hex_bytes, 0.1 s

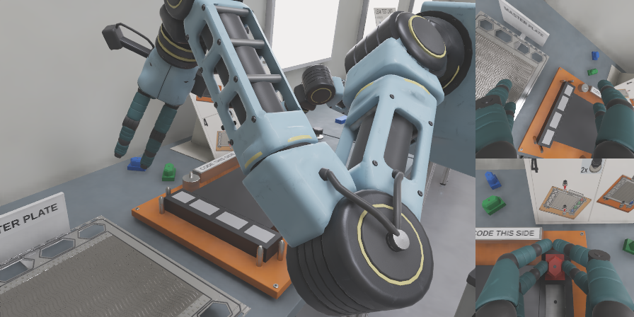R 75 351 901, -51 77 39, 61 0 80, 0, tips 19 -11 128, 19 5 127, -19 17 130, -19 -17 130. L -120 183 516, -38 83 40, 17 -36 92, 112, tips 19 66 131, 19 -66 131, -19 -66 131, -19 66 131. Base. Camera 449, 2 41 91, 100 -4 0

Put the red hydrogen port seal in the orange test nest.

7F0805817800800800FFF800800800800800800800800800800800800800800800800800800000800800800800800800800800800800800800800800800
